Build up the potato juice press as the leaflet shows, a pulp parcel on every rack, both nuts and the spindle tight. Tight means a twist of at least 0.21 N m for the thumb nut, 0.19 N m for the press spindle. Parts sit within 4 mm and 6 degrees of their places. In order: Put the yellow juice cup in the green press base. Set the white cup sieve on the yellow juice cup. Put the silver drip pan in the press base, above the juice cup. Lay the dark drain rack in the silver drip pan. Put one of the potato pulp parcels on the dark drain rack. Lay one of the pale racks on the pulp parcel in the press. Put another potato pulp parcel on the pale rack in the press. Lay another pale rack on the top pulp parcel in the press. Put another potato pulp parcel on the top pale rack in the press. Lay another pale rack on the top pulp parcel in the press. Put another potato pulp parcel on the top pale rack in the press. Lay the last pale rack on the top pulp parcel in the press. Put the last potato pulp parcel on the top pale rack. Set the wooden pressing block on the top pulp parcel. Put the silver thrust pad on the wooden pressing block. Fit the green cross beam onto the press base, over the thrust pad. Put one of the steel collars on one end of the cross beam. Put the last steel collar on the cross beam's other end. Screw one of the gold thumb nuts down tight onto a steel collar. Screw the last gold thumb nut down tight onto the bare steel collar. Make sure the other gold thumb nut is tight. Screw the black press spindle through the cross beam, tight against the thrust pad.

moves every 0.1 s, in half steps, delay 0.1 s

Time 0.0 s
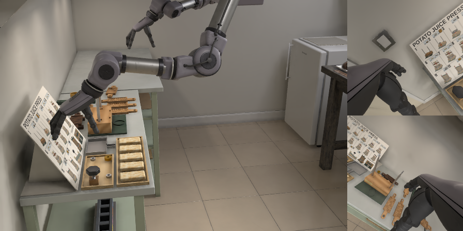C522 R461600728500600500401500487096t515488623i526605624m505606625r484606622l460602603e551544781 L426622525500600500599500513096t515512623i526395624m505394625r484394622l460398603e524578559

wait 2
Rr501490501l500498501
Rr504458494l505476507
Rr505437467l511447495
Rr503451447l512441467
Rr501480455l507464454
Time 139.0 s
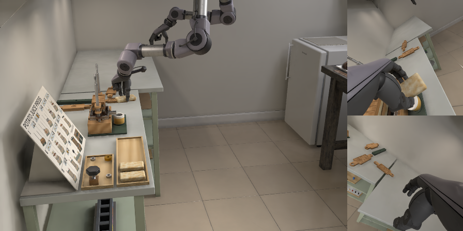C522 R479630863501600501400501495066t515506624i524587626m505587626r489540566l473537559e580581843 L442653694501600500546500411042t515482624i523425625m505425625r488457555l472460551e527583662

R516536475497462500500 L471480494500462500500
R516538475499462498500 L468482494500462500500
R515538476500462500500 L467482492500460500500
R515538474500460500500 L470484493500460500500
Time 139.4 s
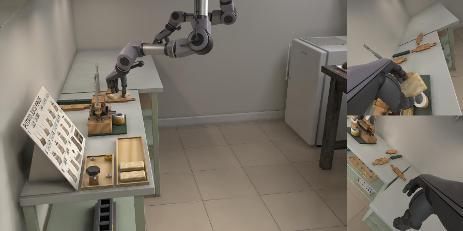C522 R482638857501600500405501467066t515506624i524587626m505587626r489540566l473537559e581581843 L435648693500600500569500428042t515482624i523425625m505425625r488457555l472460551e528584662

R515536474500460500500 L468484494498460501500
R515536474498460501500 L466486495498460501500
R517538472498462501500 L465488494500460500500
R516538475500462500500 L466492495500462500500
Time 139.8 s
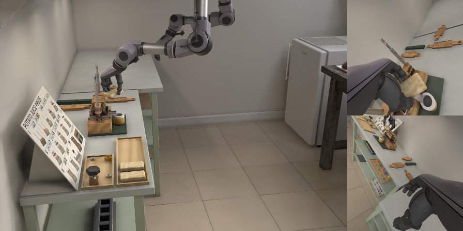C522 R486646852500600500419500442066t515506624i524587626m505587626r489540566l473537559e578582841 L428645691500600500587500451042t515482624i523425625m505425625r488457555l472460551e528586667

R515536474499462498500 L465492494498462501500
R516536475499462498500 L464494495498460501500
R516538475500462500500 L464496495500460500500
R515538474500462500500 L464498495500460500500
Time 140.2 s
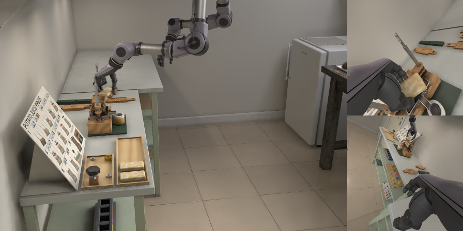C522 R489654846500600500438500422066t515506624i524587626m505587626r489540566l473537559e574585838 L421643690500600500597500478042t515482624i523425625m505425625r488457555l472460551e525588674

R515538474500460500500 L464500495497460500500
R514536475500462500500 L466502495497464500500
R513532478500466500500 L472502499500472500500
R511524482499474498500 L483500498500482500500
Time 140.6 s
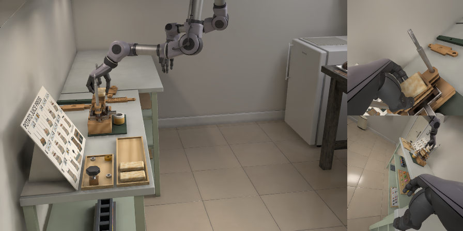C522 R492662841499600500462500408066t515506624i524587626m505587626r489540566l473537559e568588833 L414643689500600500600500505042t515482624i523425625m505425625r488457555l472460551e519590682

R509516488500484497500 L493500500
R505508496502492499500
hold
hold
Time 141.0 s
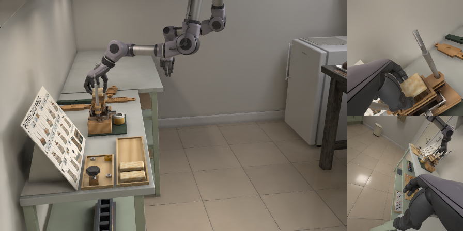C522 R494666838500600500475500403066t515506624i524587626m505587626r489540566l473537559e564589830 L411643689500600501599500513042t515482624i523425625m505425625r488457555l472460551e516590685

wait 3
R499500498
R498500497
hold
hold
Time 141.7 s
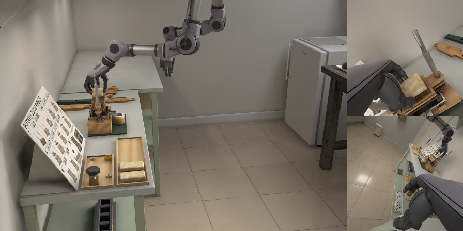C522 R494666838500600500475500403066t515506624i524587626m505587626r489540566l473537559e564589830 L411643689500600500599500513042t515482624i523425625m505425625r488457555l472460551e516590685

hold
L499516498
L498532497
L499532498
L499520498
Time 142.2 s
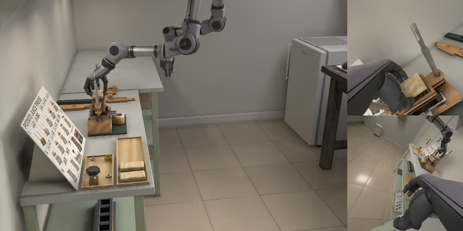C522 R494666838500600500475500403066t515506624i524587626m505587626r489540566l473537559e564589830 L411647688500600500599500513042t515482624i523425625m505425625r488457555l472460551e516590685

hold
L500502500
hold
hold
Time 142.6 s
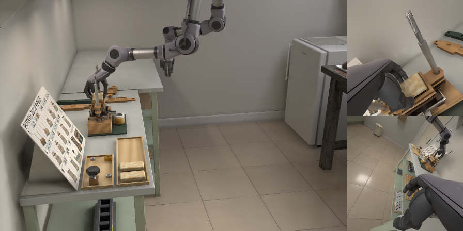C522 R494666838500600500475500403066t515506624i524587626m505587626r489540566l473537559e564589830 L411649688500600500599500513042t515482624i523425625m505425625r488457555l472460551e515590686

Lt501489498i500506499m500505499
Lt500501500i500501500m500501500
Li500499500m500499500
hold
Lt500499500i500498500m500498500
Lt501500500m500498500
Lt500504500i500495500m500494501r500500501
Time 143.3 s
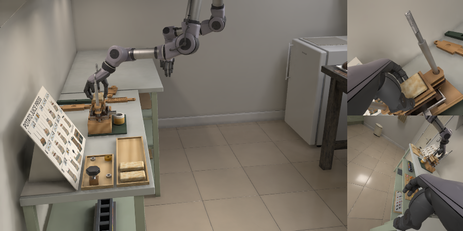C522 R494666838500600500475500403066t515506624i524587626m505587626r489540566l473537559e564589830 L411649688500600500599500513047t514485624i523423625m505424625r488457555l472460551e516590686

Lt500504500m500493501r500502505l500501504
Lt500502500r500503506l501503505
Lm500499500r500502506l501502506
L500484500t500502500i500497500m500499500r500500505l500501505
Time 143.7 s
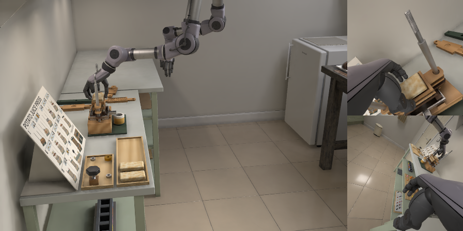C522 R494666838500600500475500403066t515506624i524587626m505587626r489540566l473537559e564589830 L411649688500600500599500513055t515488624i524419625m505417625r489460561l473462555e516590686

L500456500r500500504
L499430498
L499412498
L500404500499502498500
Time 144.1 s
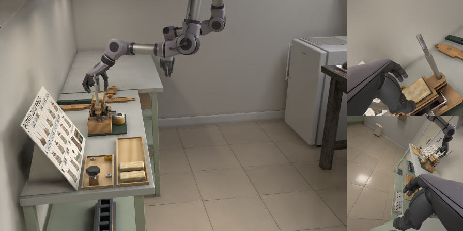C522 R494666838500600500475500403066t515506624i524587626m505587626r489540566l473537559e564589830 L411639688500600500599500513059t515490624i524416625m505417625r489460565l473462559e516590684

L501400502
L500402500
L498402501
L497416500
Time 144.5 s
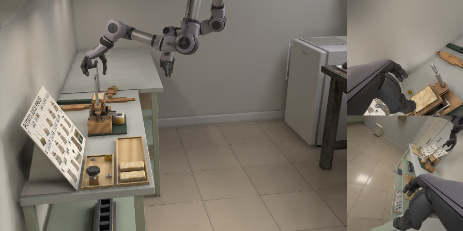C522 R494666838500600500475500403066t515506624i524587626m505587626r489540566l473537559e564589830 L411618688500600500599500512059t515490624i524416625m505416625r489460566l473462559e514588680

L498438501
L500460500
L500482500
hold
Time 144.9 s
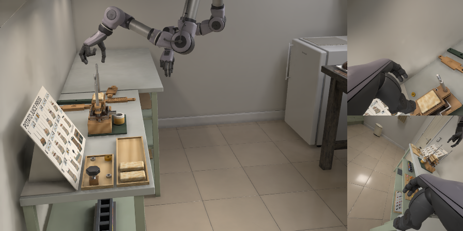C522 R494666838500600500475500403066t515506624i524587626m505587626r489540566l473537559e564589830 L411607688500600500599500512059t515490624i524416625m505416625r489460566l473462559e510587677

hold
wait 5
B503503504
B510509513
L496498498 B520517527
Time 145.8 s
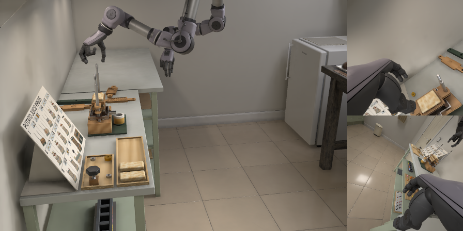C522 R494666838500600500475500403066t515506624i524587626m505587626r489540566l473537559e563589830 L411607688501600500599499513059t515490624i524416625m505416625r489460566l473462559e510587676

B531526542
B539534553
B545540561
R498500497 B547542564
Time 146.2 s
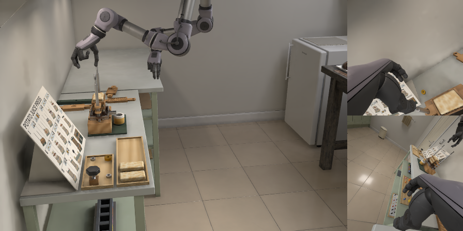C522 R471666824500600500486500401066t515506624i524587626m505587626r489540566l473537559e541589823 L405607666501600500597499523059t515490624i524416625m505416625r489460566l473462559e504587665

B548543566
B544540561
B539535555
B533529545
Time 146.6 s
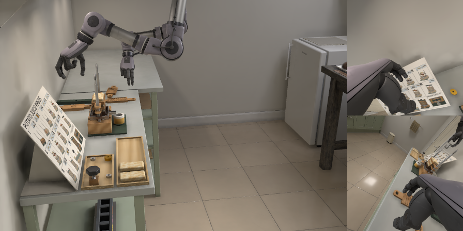C522 R435665794500600500505500400066t515506624i524587626m505587626r489540566l473537559e504589807 L400606627500600500591500541059t515490624i524416625m505416625r489460566l473462559e498587645

B525521533
B513511518
hold
hold
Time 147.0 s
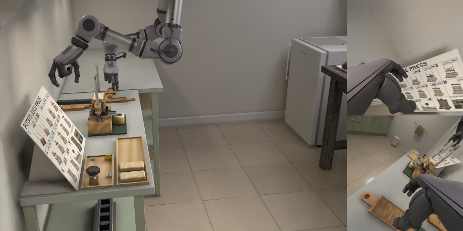C522 R418665775500600500515500401066t515506624i524587626m505587626r489540566l473537559e486589795 L400606605500600500587500550059t515490624i524416625m505416625r489460566l473462559e496587633

hold
hold
hold
hold
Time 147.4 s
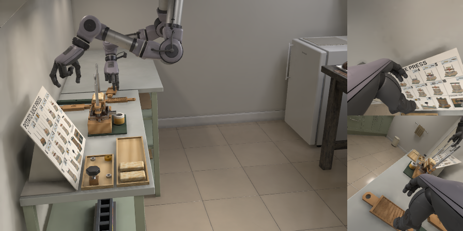C522 R419666776500600500515500401066t515506624i524587626m505587626r489540566l473537559e487589796 L401607606501600500587499550059t515490624i524416625m505416625r489460566l473462559e497587634

R501522502
R502546503500502500500
R501558502
R500556503500502500500
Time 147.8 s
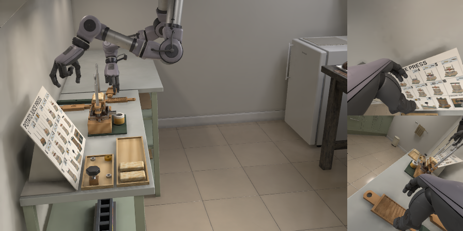C522 R420670777500600500514500401066t515506624i524587626m505587626r489540566l473537559e485589795 L401607606501600500587499550059t515490624i524416625m505416625r489460566l473462559e497587634

R501552502
R500542500
R500532500
R500524500t500502500i500499500m500498500
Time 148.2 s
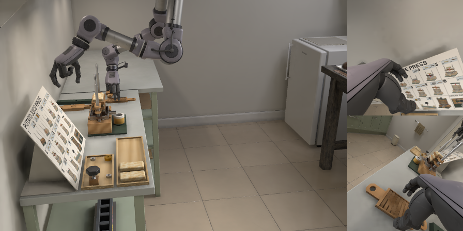C522 R420681777500600500513500401066t515506624i524587626m505587626r489540566l473537559e479589791 L401607606501600500587500550059t515490624i524416625m505416625r489460566l473462559e497587634

R500516500t500505500i500495500m500495500
R500508500t500508500i499492500m500492500
Rt500510500i499490500
Rt500499500i500495500m500494500
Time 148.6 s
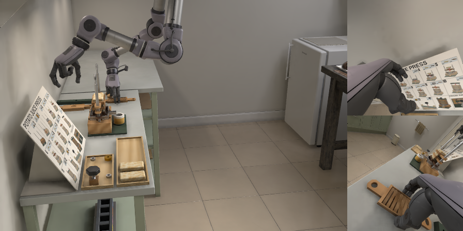C522 R419685777500600500513500401057t515510624i524582626m505582626r489540566l473537559e476589790 L401607606501600500587499550059t515490624i524416625m505416625r489460566l473462559e497587634

Rt501510499m500495498r500500499l500500499
Rt502523497i499491499m500490497r500500497l500500498
Rt503535493i499486498m500487496l500500497
Rt502532493r500500497
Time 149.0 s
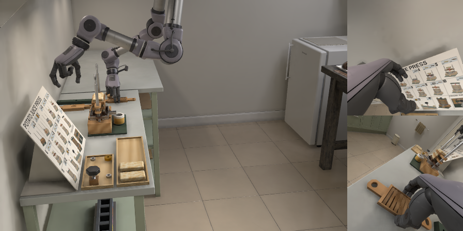C522 R420685777500600500513500401053t515512624i523580626m505580625r489540564l473537558e476589790 L401607606501600500587499550059t515490624i524416625m505416625r489460566l473462559e497587634

R500500500t502533492i499483497m500483496r500500497l500500498
Rl500500498
Rr500500497l500500498
hold
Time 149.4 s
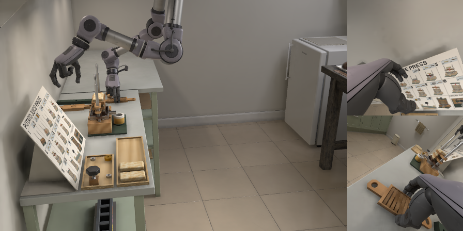C522 R420685777500600500513500401052t514513624i523580626m505580625r489540560l473537555e476589790 L401607606501600500587499550059t515490624i524416625m505416625r489460566l473462559e497587634

Rt504533493r500501497l500501498
hold
R500482500t504531493i499484497m500484496l500501498 L504504505500506500500
R500450500i499485497r500501499 L512514513500516500500
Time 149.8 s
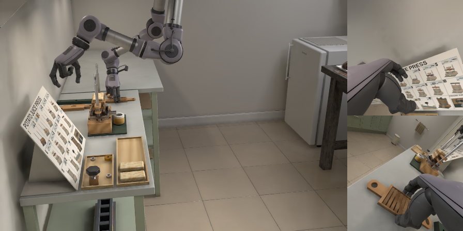C522 R419685777500600500513500401052t514513624i523580626m505580625r488541557l473538553e476589790 L401607606501600500587499550059t515490624i524416625m505416625r489460566l473462559e497587634

R496422501500508500500t503530494m500485497l500501499 L522524523500526500500
R484410499500520500500i499485498r500501499l500501499 L527530530500534500500
R470414497500528500500r500501499l500501499 L527532532500538500500
R464430495500534500500m500485496l500501499 L527532532501538502500
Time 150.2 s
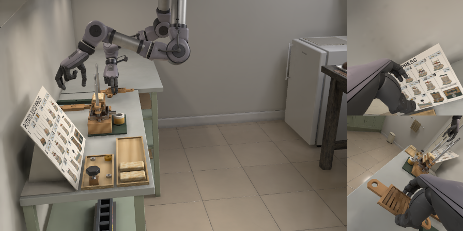C522 R417669777500600501505501400052t515513624i523580625m505580626r488542556l472539551e485589795 L406612611501600499595500531059t515490624i524416625m505416625r489460566l473462559e504587633

R461440494497538500500 L528534534501540502500
R464446495497540500500 L530534533500540500500
R459446496500540500500 L530534533502540499500
R461448494500538500500 L530534533503538500500
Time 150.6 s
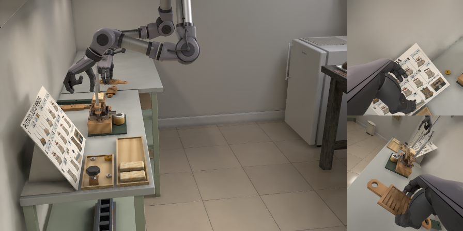C522 R409656776500600500477500403052t515513624i523580625m505580626r488543556l472540551e489588799 L412619618501600499600499503059t515490624i524416625m505416625r489460566l473462559e513586631

R461448494498538501500 L528532531501538502500
R462446496500538500500 L528532534500538500500
R462446496501538502500 L528532534502538499500
R460446493501538502500 L528534531502538499500
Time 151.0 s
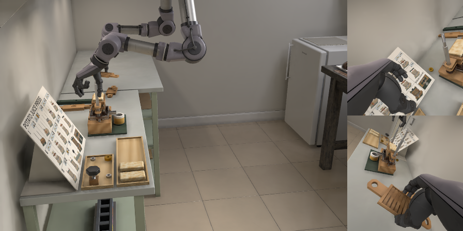C522 R401645775500600500451500413052t515513624i523580625m505580626r488543556l472540551e490588800 L418626625500600499597499475059t515490624i524416625m505416625r489460566l473462559e519584630

R462448493500538500500 L528534531500538500500
R461446494500540500500 L528534534501540502500
R462448496500538500500 L528532534503540500500
R462448493500538500500 L528532531502538499500
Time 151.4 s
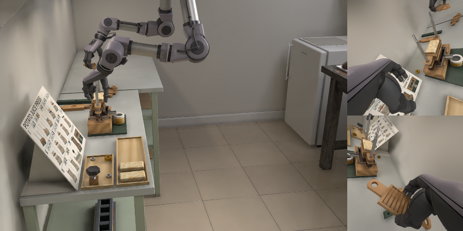C522 R393633773500600500429500430052t515513624i523580625m505580626r488543556l472540551e489589797 L424633632500600499586500448059t515490624i524416625m505416625r489460566l473462559e522584630

R461448494501538502500 L527532532500538500500
R459446496501538502500 L528534534500538500500
R461446494500538500500 L530532533502538499500
R461446494500538500500 L530534533502540499500
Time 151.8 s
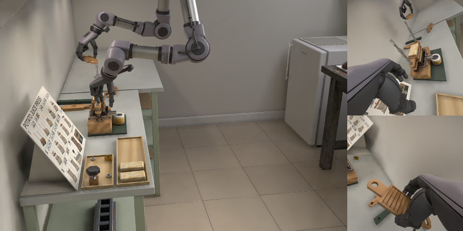C522 R385622772500600500412500452052t515513624i523580625m505580626r488543556l472540551e485590789 L430640639500600500568500427059t515490624i524416625m505416625r489460566l473462559e523585633

R462448493500538500500 L527534532500540500500
R462448493500538500500 L528534534500538500500
R466454495502532499500 L528532534500538500500
R478466497503524500500 L530532533502540499500
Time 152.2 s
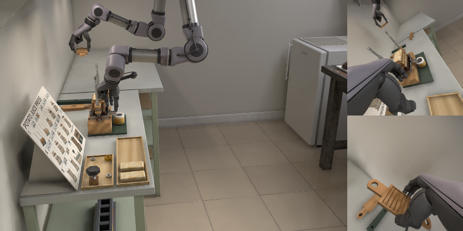C522 R377611771500600499402500478052t515513624i523580625m505580626r488543556l472540551e477591779 L436647646500600500545500411059t515490624i524416625m505416625r489460566l473462559e522587639

R489482498501514502500 L527532532502538499500
L528532531500536500500
R497498500 L523526528500532500500
L517518520499522498500
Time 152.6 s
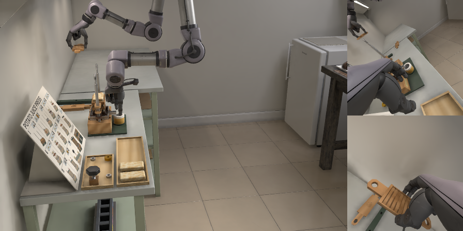C522 R375608771499600500401499487052t515513624i523580625m505580626r488543556l472540551e473590773 L441654653499600500519500402059t515490624i524416625m505416625r489460566l473462559e519589646

L508510511499514498500
L504504505
hold
hold
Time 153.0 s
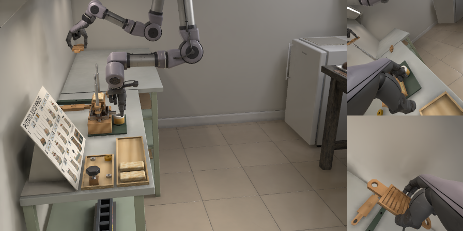C522 R374608771499600500401499486052t515513624i523580625m505580626r488543556l472540551e473590773 L443655655500600500510500401059t515490624i524416625m505416625r489460566l473462559e518590650

Rt504529494
hold
hold
Rt503530493 L501500502
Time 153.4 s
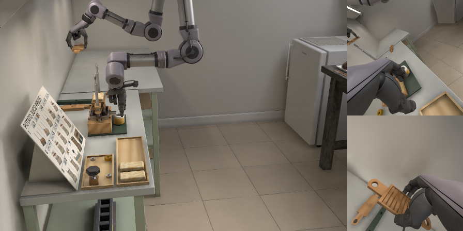C522 R374608771499600500401499486052t516513624i523580625m505580625r488543556l472540551e473590773 L443655654500600500511500401059t515490624i524416625m505416625r489460566l473462559e518590650

hold
hold
Rt502531493i499484497
hold
hold
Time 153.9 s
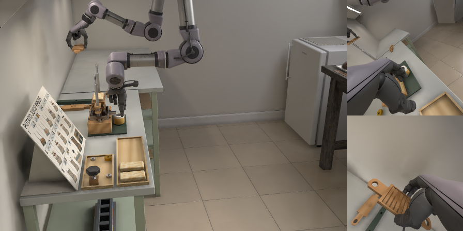C522 R374608771499600500401499486052t516513624i523580625m505580625r488543556l472540551e473590773 L443655655500600500511500401059t515490624i524416625m505416625r489460566l473462559e518590650

B498505500
B495514500
B492525500
B490536501
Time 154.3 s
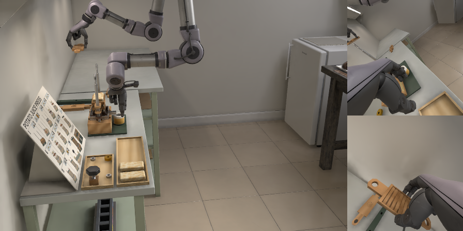C522 R375608769499600500401499486052t515513624i523580625m505580625r488543556l472540551e474590771 L444655653500600500511500401059t515490624i524416625m505416625r489460566l473462559e519590648

B487545501
B484553501
B482558501
B481563502
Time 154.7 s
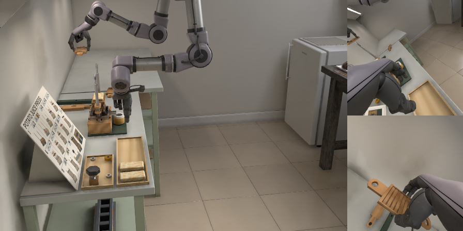C522 R383608752499600500401499486052t515513624i523580625m505580625r488543556l472540551e481590754 L452655636500600500511500401059t515490624i524416625m505416625r489460566l473462559e527590631

B481565502
B481566501
B480566501
B481563501
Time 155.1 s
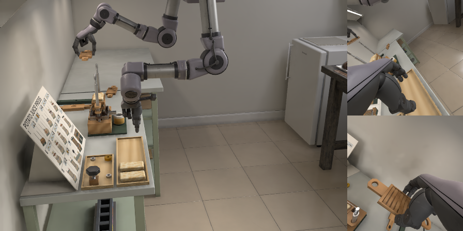C522 R395608725499600500401499486052t515513624i523580625m505580625r488543556l472540551e493590728 L464655610500600500511500401059t515490624i524416625m505416625r489460566l473462559e539590605

B482560501
B484553501
B486547501
B489538501
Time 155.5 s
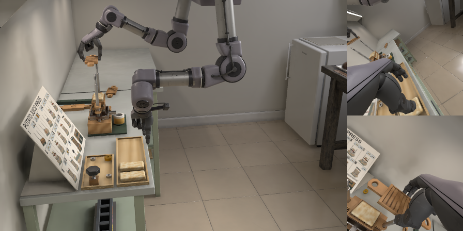C522 R406608701499600500401499485052t515513624i523580625m505580625r488543556l472540551e504590704 L476655585500600500512500401059t515490624i524416625m505416625r489460566l473462559e550590581

Rt501530494i499485498 B492528501
B495518501
hold
hold
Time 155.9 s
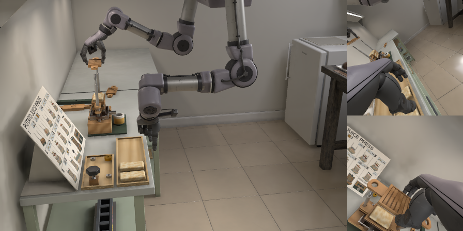C522 R411608688499600500401499485052t514513624i523580625m505580625r488543556l472540551e509590692 L482655573500600500512500401059t515490624i524416625m505416625r489460566l473462559e556590569

hold
hold
hold
hold
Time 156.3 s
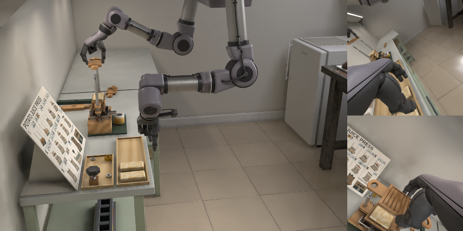C522 R411608688499600500401499485052t514513624i523579625m505580625r488543556l472540551e509590692 L482655573500600500512500401059t515490624i524416625m505416625r489460566l473462559e556590569

Rt504530494
hold
hold
R500520500
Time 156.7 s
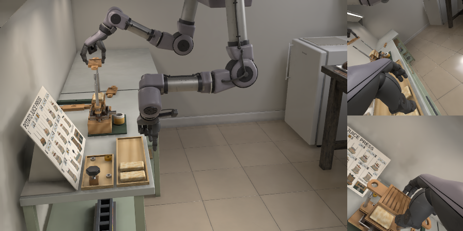C522 R411608688499600500401499485052t514512624i523580625m505580625r488543556l472540551e509590692 L482655573500600500512500401059t515490624i524416625m505416625r489460566l473462559e556590569

R498542501499502498500
R501554502
R501552502
R500550500
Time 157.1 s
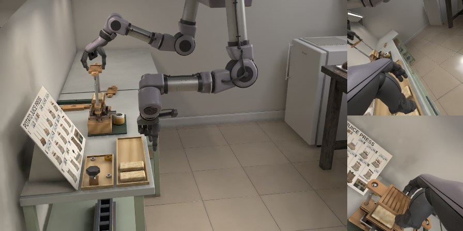C522 R411616688500600499401500486052t515512624i523580625m505580625r488543556l472540551e511591692 L482655573500600500512500401059t515490624i524416625m505416625r489460566l473462559e556590569

R499544498
R500532500
R500520500
R500510500
